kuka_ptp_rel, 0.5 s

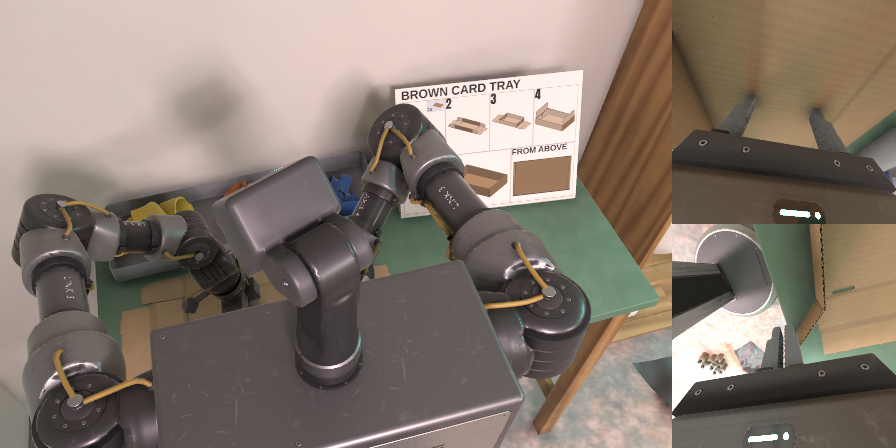R joints 85 -2 -125 133 -68 -28 -45, 272 -97 83, 3 0 -100, 100 -6 3, 4. L joints 80 16 -123 94 -41 -7 70, 460 76 17, -2 -26 -97, 100 -8 0, 76. Torso joints 875. Base. Camera -244 54 1203, 59 -14 -79, -25 -97 -2

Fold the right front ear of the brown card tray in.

R: PTP_REL {A1 -4.59, A2 4.52, A3 -1.71, A4 -4.79, A5 2.64, A6 -2.54, A7 -9.43}
R: GRIP(7.2)
